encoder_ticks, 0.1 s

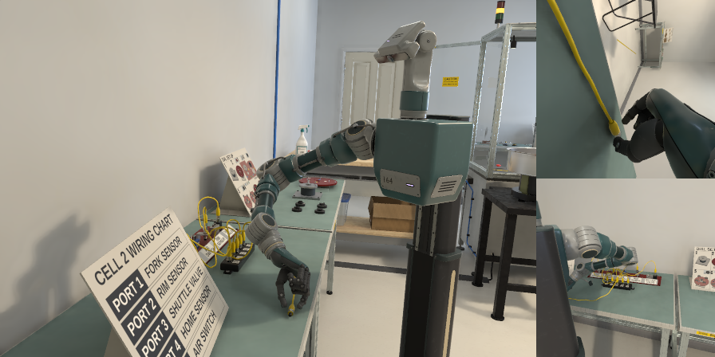R joints 45 55 -77 108 113 -42 -133, 410 -33 25, 46 53 -71, -75 66 0, 13, tips 16 27 124, 15 67 125, 7 44 74, -10 40 66, -22 39 60. Torso joints 738. Base. Camera 1014 788 535, -53 -83 -18, -85 53 3
2559,2674,1167,3273,3337,1575,537,13,16,27,124,15,67,125,7,44,74,-10,40,66,-22,39,60,738,0,0,2048

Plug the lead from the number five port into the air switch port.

2552,2670,1167,3266,3337,1577,529,13,15,27,124,15,67,125,7,44,74,-10,40,66,-22,40,59,738,0,0,2048
